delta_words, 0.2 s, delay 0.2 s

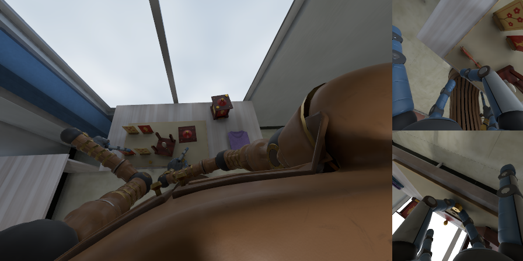R -108 1079 249, 32 72 62, -89 0 46, 20, tips 0 -22 178, 129 0 171, -1 17 179, -116 0 177. L -593 872 257, 5 100 0, -4 0 100, 24, tips 0 22 179, 145 0 158, 0 -21 179, -145 0 158. Camera 1846, 0 90 44, 100 0 0

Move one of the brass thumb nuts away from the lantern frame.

R down 2 near 1 tipaway 0 close 15t500508496i500500500m502489494r499500500 L right 0 close 1t500500500i500500500m500500500r500500500
